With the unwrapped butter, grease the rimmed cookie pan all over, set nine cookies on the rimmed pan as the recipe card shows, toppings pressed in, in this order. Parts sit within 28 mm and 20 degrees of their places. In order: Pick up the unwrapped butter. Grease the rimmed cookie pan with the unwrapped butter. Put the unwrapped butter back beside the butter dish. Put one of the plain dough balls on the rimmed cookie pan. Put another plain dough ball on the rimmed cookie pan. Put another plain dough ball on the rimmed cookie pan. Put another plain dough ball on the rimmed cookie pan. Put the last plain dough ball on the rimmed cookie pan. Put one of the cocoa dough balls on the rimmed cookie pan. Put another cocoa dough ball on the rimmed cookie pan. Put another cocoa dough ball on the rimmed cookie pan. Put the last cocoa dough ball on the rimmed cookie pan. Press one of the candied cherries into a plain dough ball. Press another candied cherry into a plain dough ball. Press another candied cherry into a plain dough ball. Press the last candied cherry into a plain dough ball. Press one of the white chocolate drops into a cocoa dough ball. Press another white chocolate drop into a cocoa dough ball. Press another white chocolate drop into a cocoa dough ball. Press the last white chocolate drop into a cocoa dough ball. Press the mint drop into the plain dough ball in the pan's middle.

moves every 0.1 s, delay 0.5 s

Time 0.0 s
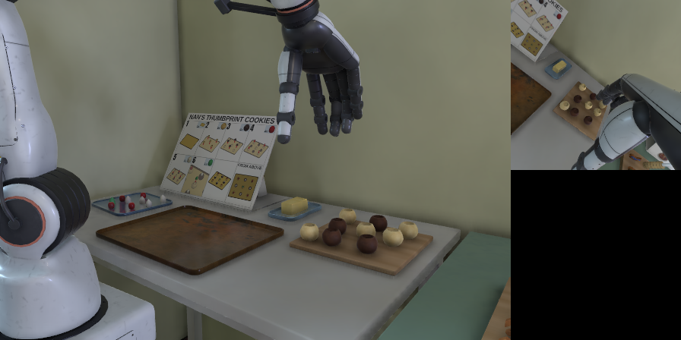C511 R522519431500600500556499583136t521485675i530648677m506649678r482650673l460647646e404459399

hold
Ri499500500m500498500
Ri497500500m500473498r500485502l500497502
Ri494500500m501437479r501441491l502469509
Ri493500499m502422446r502416458l509424494
Rm503443439r503428424l511413455
Rm502476456r501466433l506444432
Rr501494464l502484451
R500500500m500498491l501501481
Rm500500493r501500498l501502494
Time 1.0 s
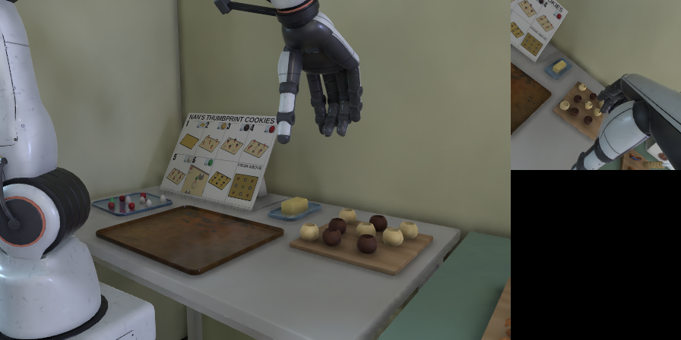C511 R522519431500600500556500583119t521485675i525648677m506601667r483609671l461628653e404459399

Rr501500499 B496499500
Rl500501496 B485496500
B470491500
B458488500
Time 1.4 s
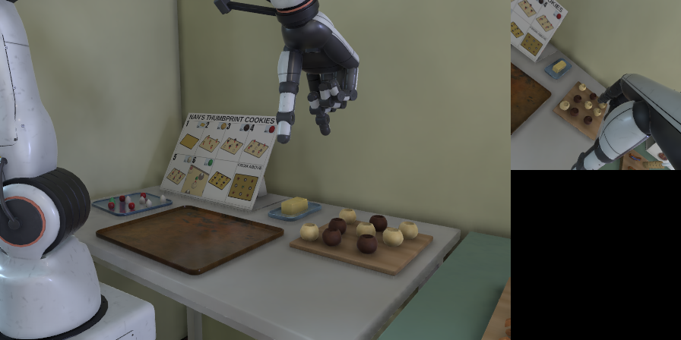C511 R522519431500600500556499583097t521484675i522643678m509562612r485557596l469554590e404459399

B449486500
B446485499
B448485499
B453486500
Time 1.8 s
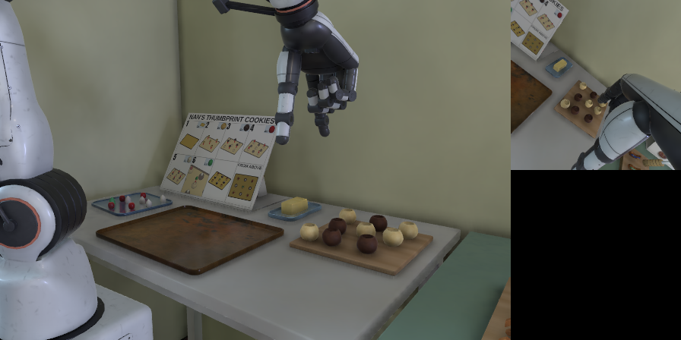C511 R521520427500600500556500583097t521484675i522643678m509562605r486557594l470556586e403459396

B461488500
B474492500
B488497500
hold
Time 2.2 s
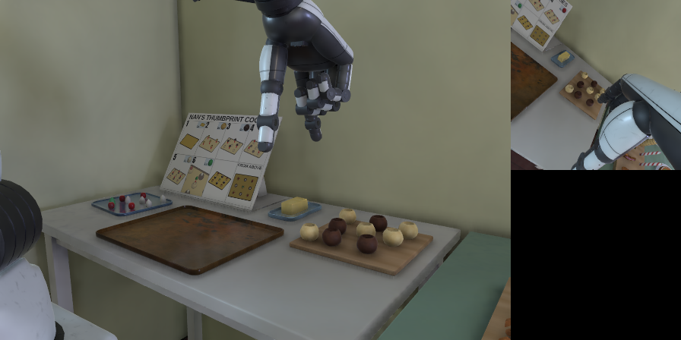C511 R514519404500600500556500583097t521484675i522643678m509562605r486557594l470556585e396459375

hold
hold
hold
hold
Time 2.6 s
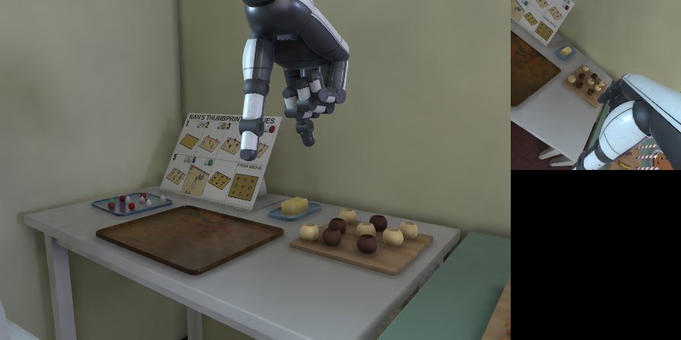C511 R509519389500600501556499583097t521484675i522643678m509562605r486557594l470556585e391459359

hold
R500502500
R500508500e500508500
R500516500e500517500
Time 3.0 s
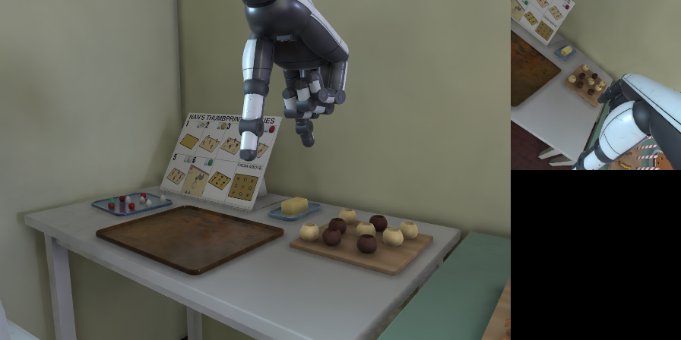C511 R509519390500600500556499583097t521484675i522643678m509562605r486557594l470556585e391459358

R499522500e500522500
R500524500e500521500
R500524500e500520500
R500519500e500520500
R499512500e500519500
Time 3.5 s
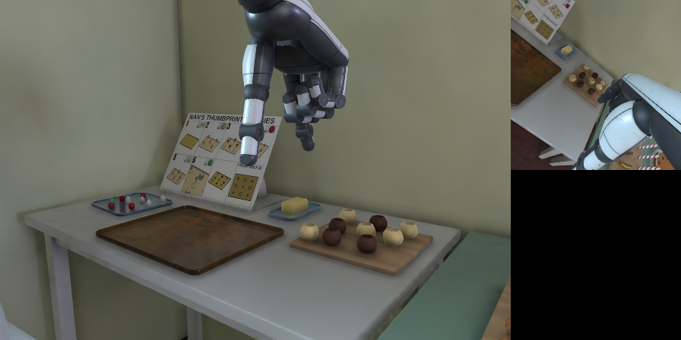C511 R509522390500600500556500583097t521484675i522643678m509562605r486557594l470556585e391460358

hold
hold
hold
R500500500
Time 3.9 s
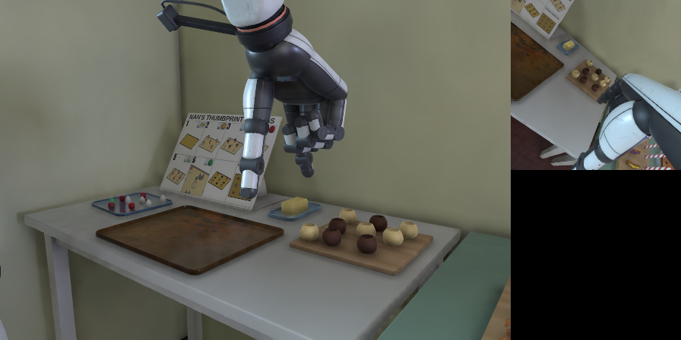C511 R509533390500600500556500583097t521484675i522643678m509562605r486557594l470556585e391469358

hold
R500501505t500505501i499497500
R502503515t500510501i499491500
R503506526t500513501i500492500
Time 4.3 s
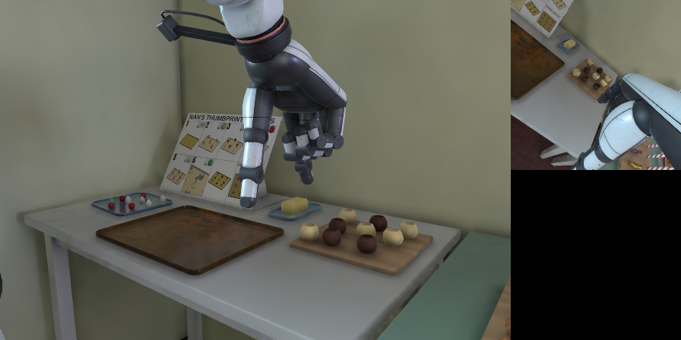C511 R509534390500600500556499583097t521484675i522643678m509562605r486557594l470556585e391474358

R504509536500501500500t500506501i500498500r500500499
R505511544t500513502i500493501m500500498r500501497l501500498
R505512549t500504500i500498499m501500500r500500499l501500500
R506512551501501499500t500502499i500501498m500500501r500500501
R506512552t500499499i500503499m500500501l500500501
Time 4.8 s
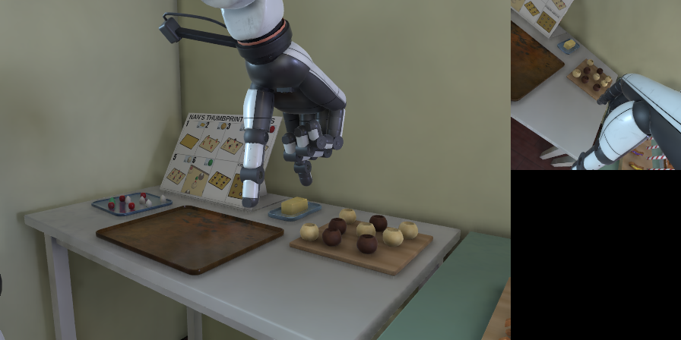C511 R509535393500600500556500583089t521489676i521637679m509562605r486557594l470556585e391473358

R506513552t500508501i500492501m500500499r500500499l500500499
R507513551502501498500t500501500i500498500m500500499r499500500l500500499
R506512551t500507500i500493500m500500499r500500499
R505512551t500496499i500504499m500500501r500500501
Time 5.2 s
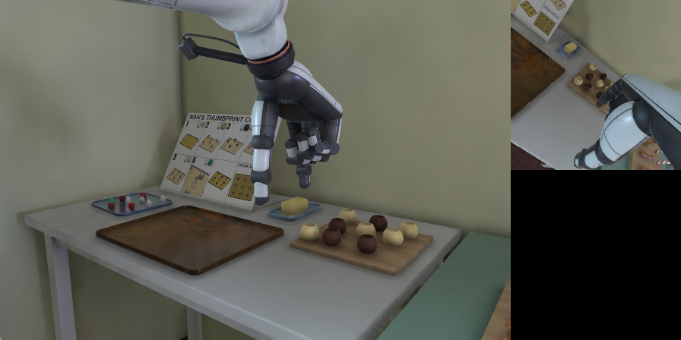C511 R511540411499600499557501582071t522503678i521629680m509562604r486557592l470556584e397473357

R504513552502501499500
R505513551l500500501
R505513551
R506513550501501499500
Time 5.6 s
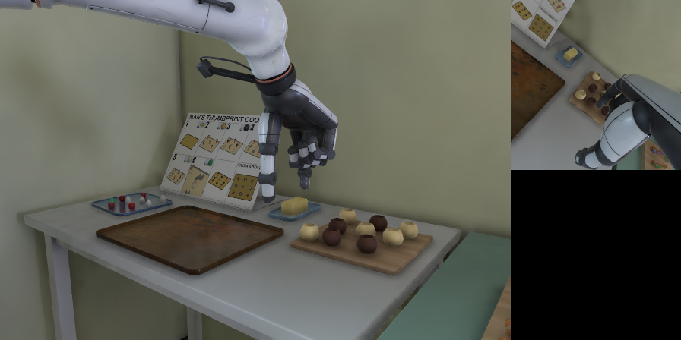C511 R514545433499600499558501582067t522506678i521627679m509562605r486557593l470556584e406473360

R507513550
R506514550502501499500
R505515549
R505513549
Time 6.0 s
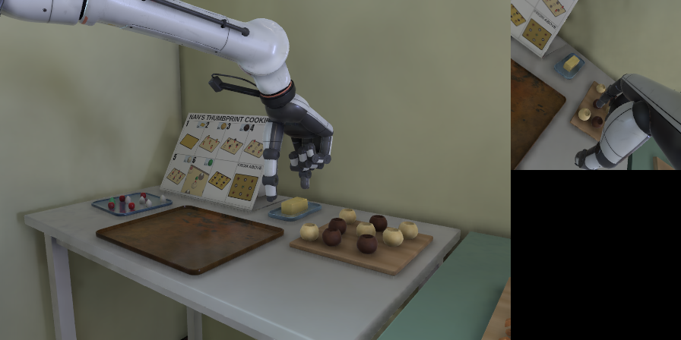C511 R517551456499600499559501581072t522502677i521630678m509562605r486557594l470556584e417474368

R506512550502501499500
R506512549
R506513551501501499500
R505513550
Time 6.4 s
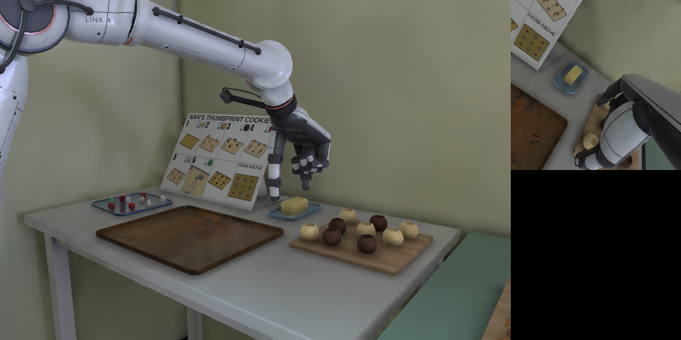C511 R519557478499600499560501580073t522502677i521631678m509562605r486557594l470556585e427479380

R505512549
R506510543502501498500
R505508536
R503506527
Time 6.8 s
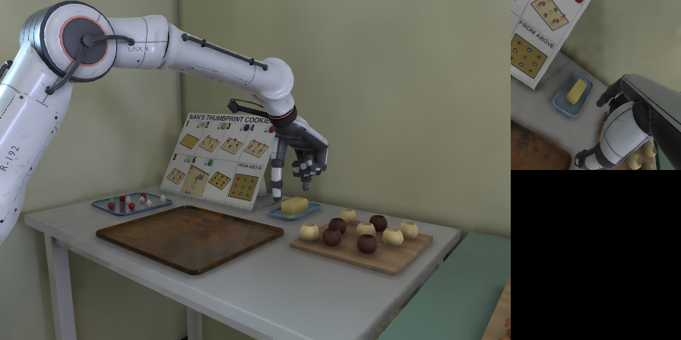C511 R522563500499600499561501580073t522502677i521631678m509562605r486557594l470556585e436488395

R502503517
R502500507
hold
hold
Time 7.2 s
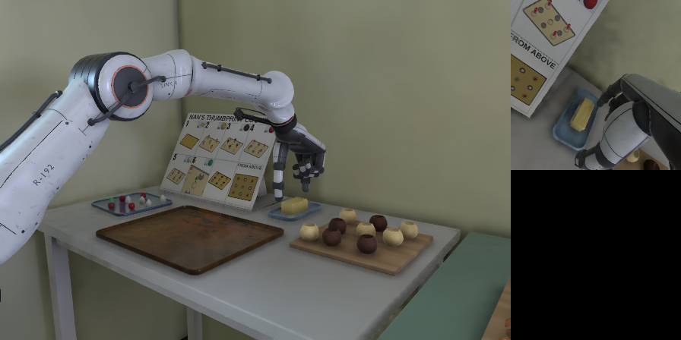C511 R524569520500600499561501579073t522502677i521631678m509562605r486557594l470556585e443502410

hold
hold
hold
R500498499
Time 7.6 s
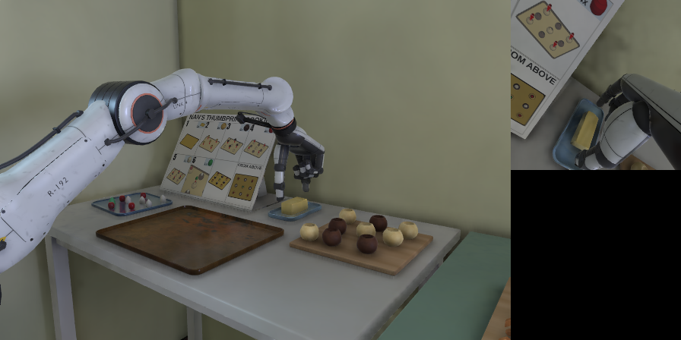C511 R525571529500600500562500579073t522502677i521631678m509562605r486557594l470556585e446511417

hold
hold
hold
R501508498
R502517498
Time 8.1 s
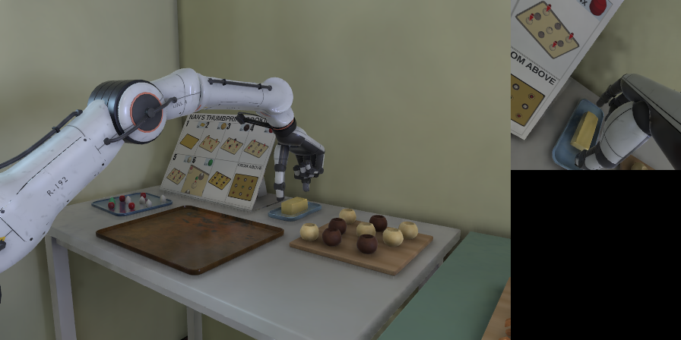C511 R525571529501600500562499579073t522502677i521631678m509562605r486557594l470556585e446510416

R502520499
R501516500t500503500i500497500
R500510499t500509500i500491500
R500504498t500513500i500487500
Rt500512500i500488500
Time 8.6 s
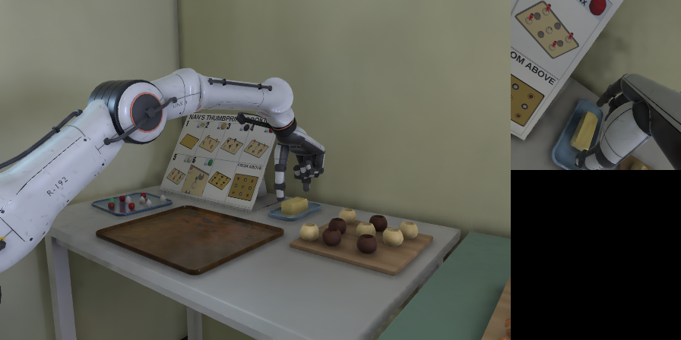C511 R526572529501600500562499579073t522502677i521631678m509562605r486557594l470556585e446510416

Rt500504500i500496500m500500499r500500499l501500499
Rt500513500i501486500m500500496r500501497l501500497
Rt499503500i500496500m499500500r499500500l501500500
Rt500509500i501490500m500500499r500500499l500500499
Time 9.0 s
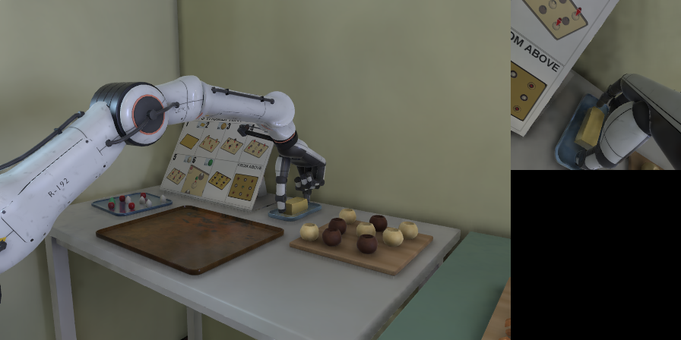C511 R526580529500600500562500579068t522505677i521627678m509562605r486557594l470556585e447511417

Rt501521498i502479498m500500497r500501497l500501497
Rt502532495i503467495r500500496
Ri503469495m500500495r500500496l501501496
Rt502524497i502476497m500500496r500500496l501501497
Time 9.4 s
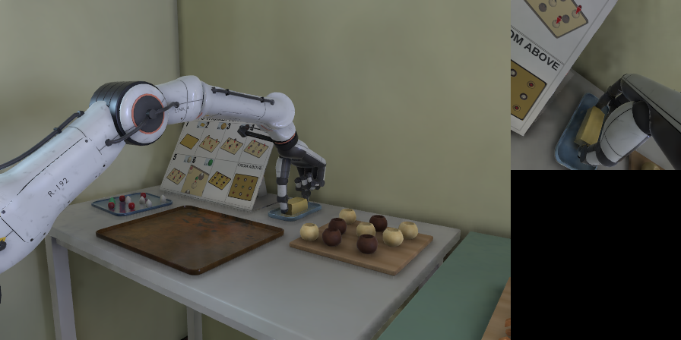C511 R526580529501600500562499579054t522514677i521618678m509562604r486557593l470556584e447511417

R499497499t501516499i501483498m500500496r500501496l501501497
R499487499t501511500i500488499m500500496r500501496l500501497
R499474498t500508499i500491499m500500496r500501496l500501497
R498460494t500507500i500493500m500500496r500501496l500501497
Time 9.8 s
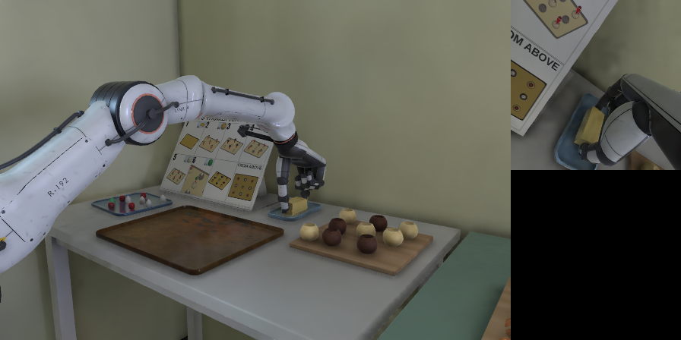C511 R527580529501600500562499579046t521519676i522612678m509562600r486557589l470557581e447511417

R494456487t500506500i501494500m500501497r499501497
R488462478501500500500t500505500i500495500m500501500r499501500l500499500
R482471470501500499500t500504500i500496500m500500503r499500503l501499502
R479483463501500499500m500499505r500500504l501498504
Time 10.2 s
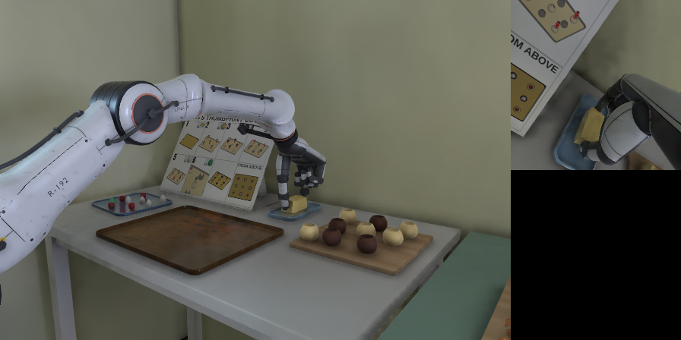C511 R526577529501600500562499579043t522521677i521610678m509562595r486558585l470558577e446511416

R477492460502500499500t501503499m500499506r500499505l501499504
R476498457i501496499m500500505r500499504l500499504
R475499455501500499500m500500504r500499504l500499503
R475501454501500499500m500500503l500499503
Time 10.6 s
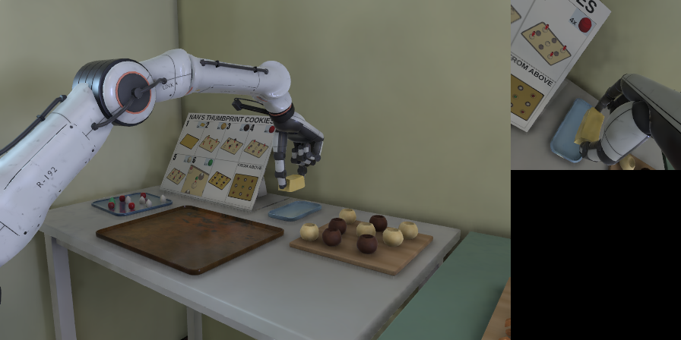C511 R523560522501600502562498579045t521521677i521611678m509563592r486559582l469558575e443503411

R474502453501500499500i500497500m500500503r500500502
R476509455501500499500r500500502
R478519460501500499500t500503500l501500501
R483529469m500500501
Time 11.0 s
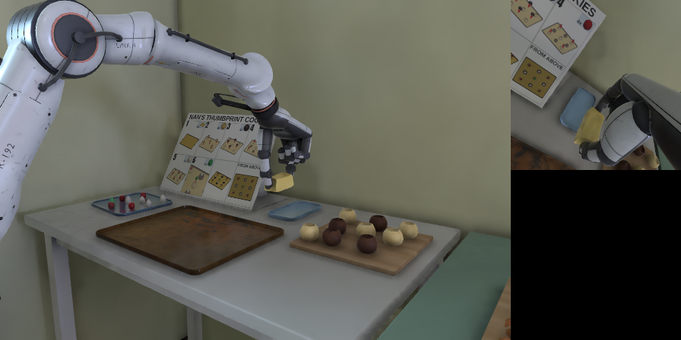C511 R513557504504600505562494578045t521520676i521610678m509562599r486558588l469556580e431485394

R489536480r500500501
R495533491
R498525497
R499514500
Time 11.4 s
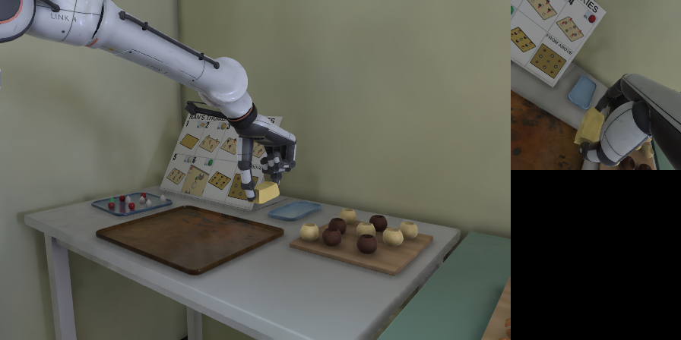C511 R503560485507599509562488578045t522520676i521611678m509562602r486557591l469556582e417476375

hold
R500499499m500500501l500500501
hold
R500499499
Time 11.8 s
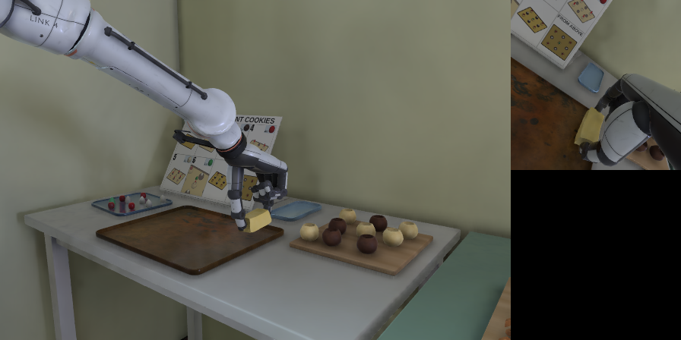C511 R498574478507599509562489578045t522520676i521611678m509562603r486557592l470555583e413474371

R499499498
R496501489
R491503478
R484503468
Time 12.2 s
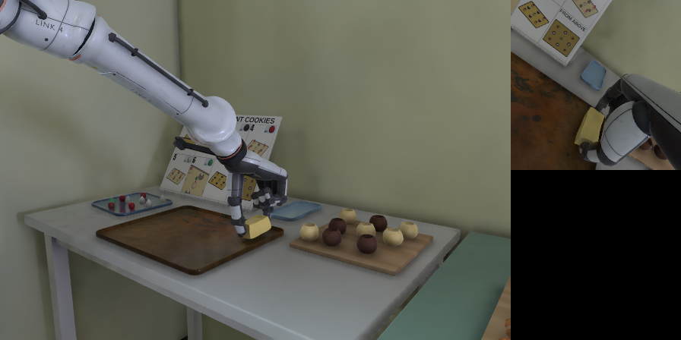C511 R498577478507599508562489578045t522520676i521611678m509562604r486557592l470555583e415475372

R477503462
R472502459
R469502459
R469502461
R470502463
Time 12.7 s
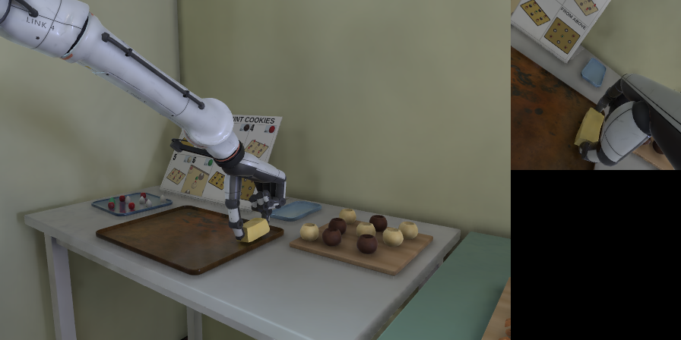C511 R496578473507599509562489578045t522520676i521611678m509562604r486557592l469555584e412474369

R475501469
R480501479
R481502494
R478502509
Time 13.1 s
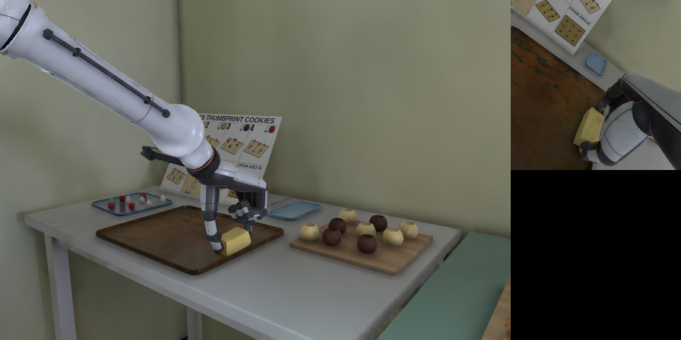C511 R485579456508599510562488578045t522520676i521611678m509562604r486557592l469555584e399473355

R473502520
R466501527
R461501531
R459502533500500501500
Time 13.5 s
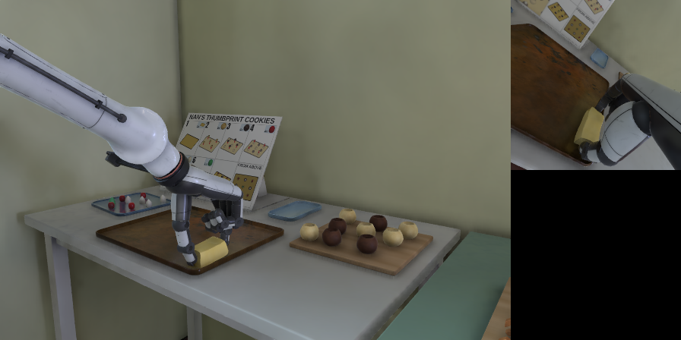C511 R474579443508599510562487578045t522520676i521611678m509562604r486557592l469555584e386476342

R459502533
R460501532
R459501532
R459502533
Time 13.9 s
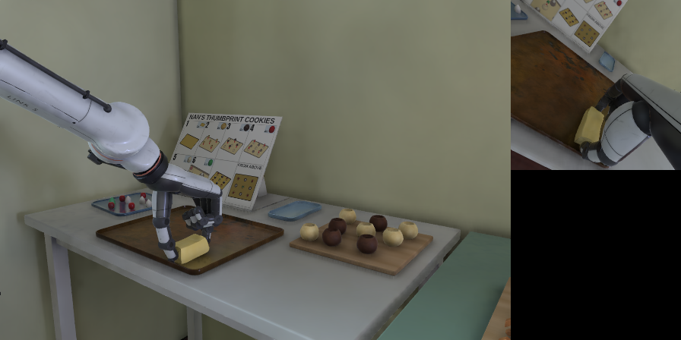C511 R463579450507599508562489578045t520521676i521611678m509562604r486557592l469555584e389476337

R460502532
R460502532
R462502530
R466501527
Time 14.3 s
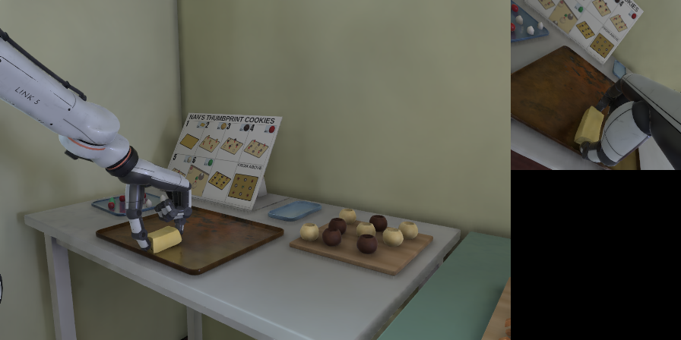C511 R445579464508599508562489578044t520521676i521611678m509562604r486557592l469555584e397475340

R476501522
R488501518
R503501520
R517501525
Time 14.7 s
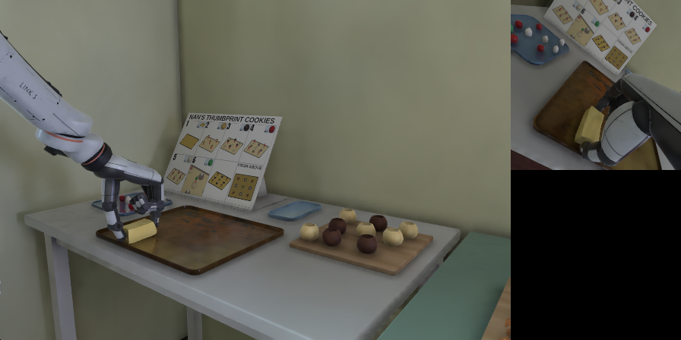C511 R428579478508599508562489578044t520521676i521612678m509562604r486557592l469555584e402473351

R526501531
R531500536
R530500535
R528500532501500500500
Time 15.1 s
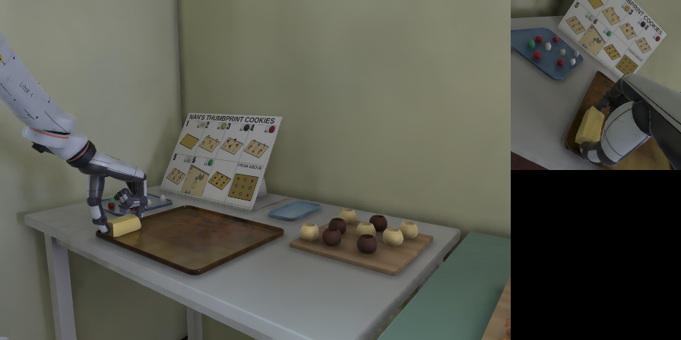C511 R417580488507599508562489578045t521520676i521611678m509562604r486557592l469555584e402473362

R525500528496500503500
R523500524491500507500
R522500524488500510500
R520500523488500511500
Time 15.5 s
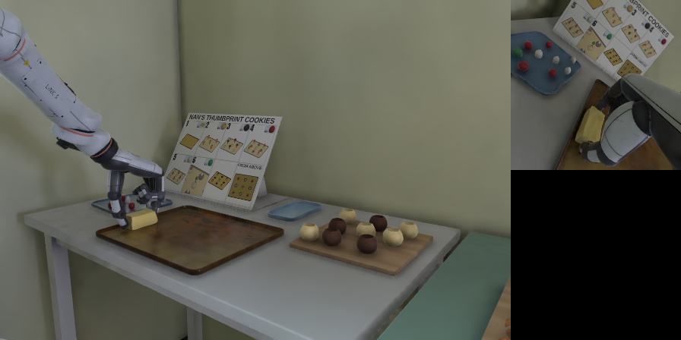C511 R426580501506600507562491578045t521520676i521611678m509562604r486557592l469555584e403474375

R518500521492500508500
R517500517496500504500
R518500505
R521501492
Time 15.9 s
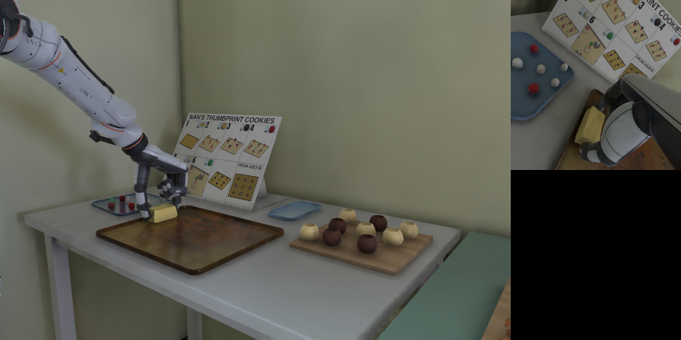C511 R436580514500600499562501578046t521519676i521611678m509562604r486557592l469555584e407479389

R528501479
R534500472i500498500
R538500468
R540500466
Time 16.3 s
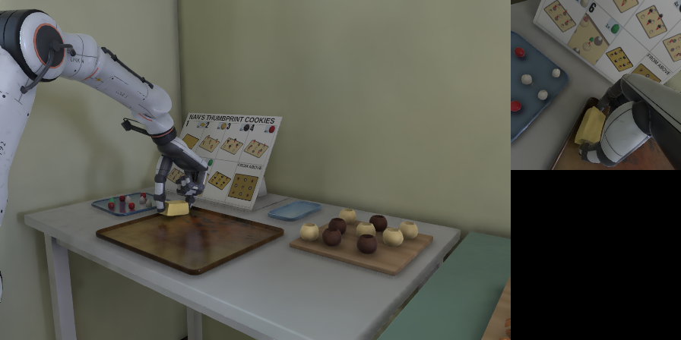C511 R444580523488598485561519577047t521518677i521610678m509562604r486557592l469555584e413487405

R540500465
R540500465
R540500465
R540500466
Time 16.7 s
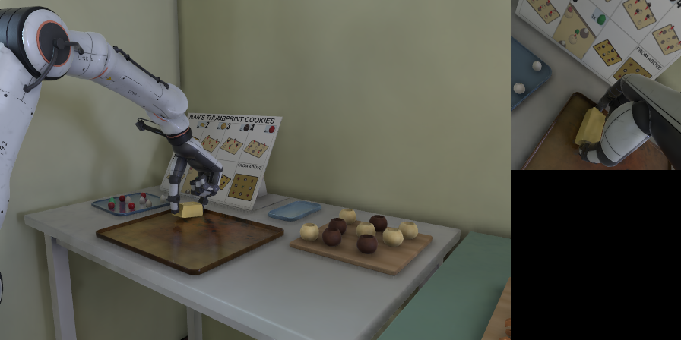C511 R455580517488598486561519577047t521518677i521610678m509562604r486557592l469555584e416485401

R540500466
R539500467
R537500468
R534500470
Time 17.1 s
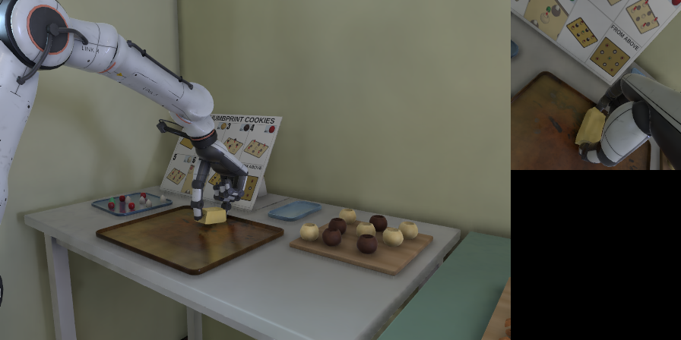C511 R473580503488598486561518577047t521518677i521610678m509562604r486557592l469555584e420482394

R526500475
R515500479
R499500479
R487500477
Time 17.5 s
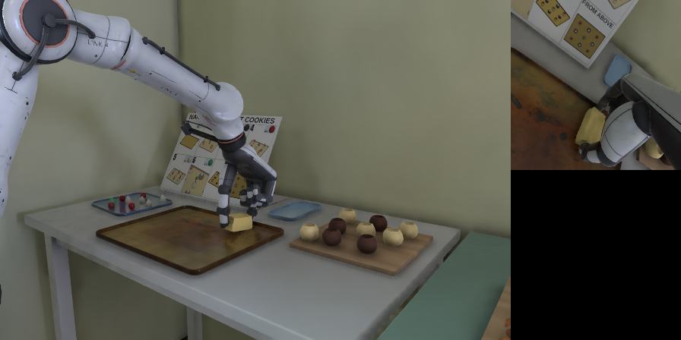C511 R490580489488598486561518577047t521518677i521610678m509562604r486557592l469555584e424481388

R483500479
R485500483
R491500490
hold
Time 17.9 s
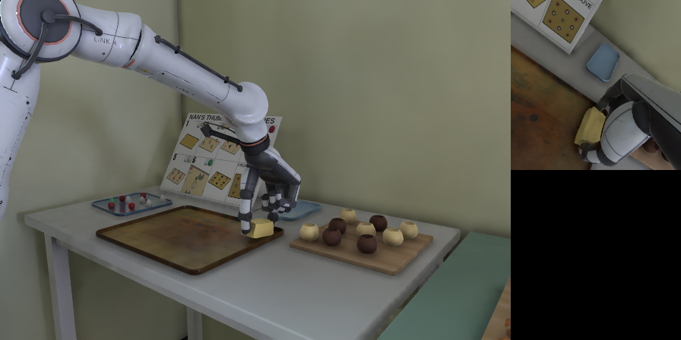C511 R502580478488598486561518577047t521518677i521611678m509562604r486557592l469555584e426480385

hold
hold
R498501500
R491501506
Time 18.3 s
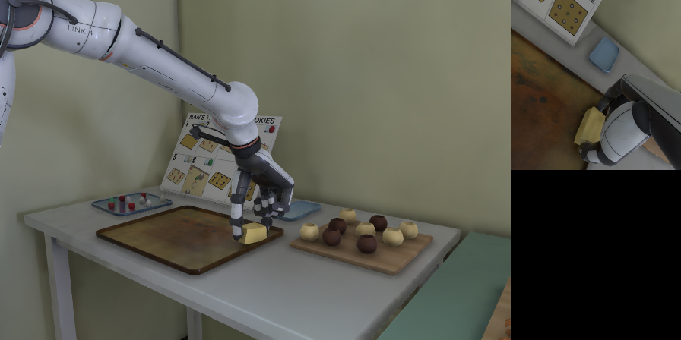C511 R496580470489598486561518577047t521519677i521611678m509562604r486557592l469555584e420477378

R481500514
R471500523
R465501528
R461501531
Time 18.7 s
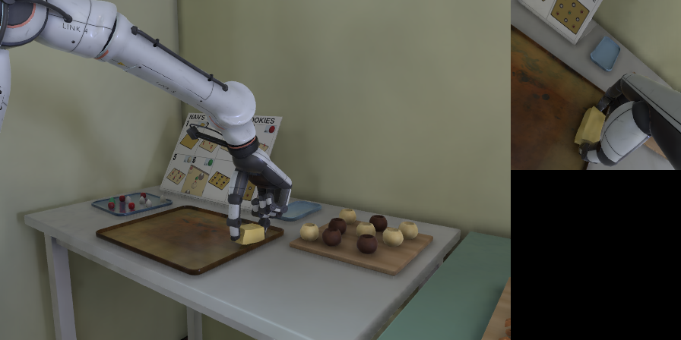C511 R495580469489598486561518577047t521519677i521611678m509562604r486557592l469555584e420477377

R459500532
R459500532
R459501532
R458501533
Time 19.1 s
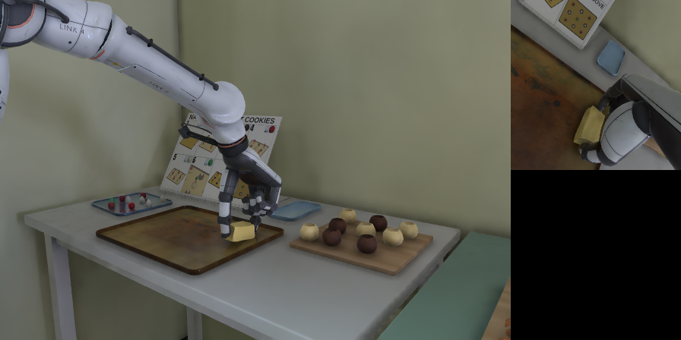C511 R488580475489598486561518577047t521519677i521611678m509562604r486557592l469555584e418477378

R459501532
R459501532
R460501531
R461501530
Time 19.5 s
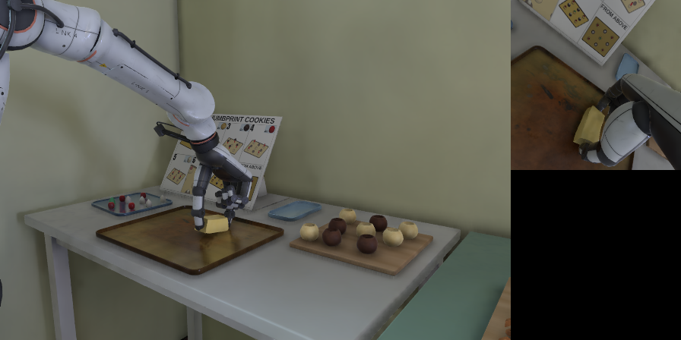C511 R471580488489598485561518577047t521519677i521611678m509562604r486557592l469555584e415477383

R465501524
R468500508500499502500
R473500492
R487501479500500501500
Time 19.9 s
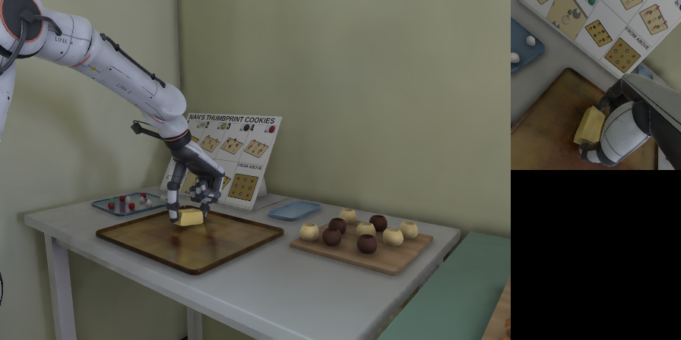C511 R454580502489598485561518577046t521519677i521611678m509562604r486557592l469555584e413479390

R502501472
R520500469
R533500468
R540500467
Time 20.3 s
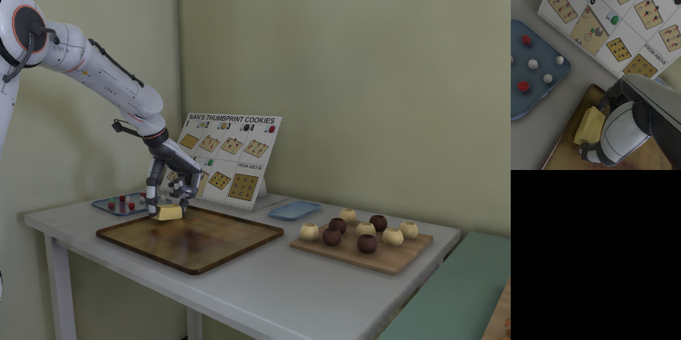C511 R439580512489598485561519577047t521519677i521611678m509562604r486557592l469555584e410481395

R540500466
R541501465
R541500466
R541500466
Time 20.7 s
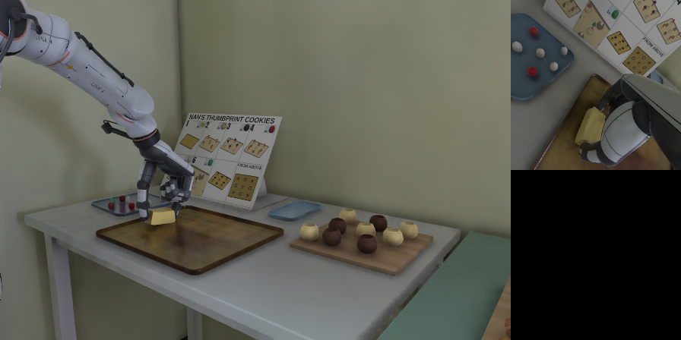C511 R438580502489598486561518577047t521519677i521611678m509562604r486557592l469555584e408478386

R540501466
R540501467
R540500467
R537500468
